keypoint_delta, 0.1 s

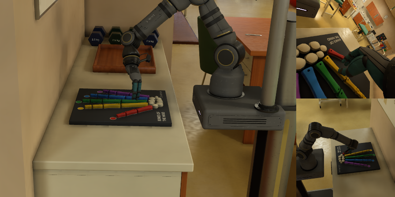R -27 597 1608, -6 100 -5, 22 -3 -97, 18, tips 12 24 105, 18 55 106, 3 54 106. Base. Camera 658, 1 35 94, 100 -4 0

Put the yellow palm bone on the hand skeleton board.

R500497501499499504501499496t500499500i500501500m500501500 B500500500
